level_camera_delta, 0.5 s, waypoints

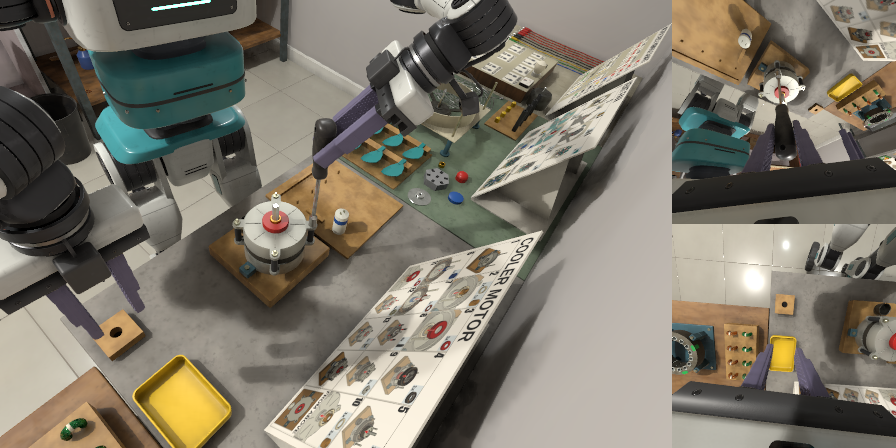R -210 454 209, 0 100 0, 69 0 72, 39. L 31 366 450, -62 79 -4, 6 0 -100, 33. Base. Camera 654, 10 76 64, 99 -13 0

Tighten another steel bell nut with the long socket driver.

R500500500500500500500 L499499499499534501467 B500500500
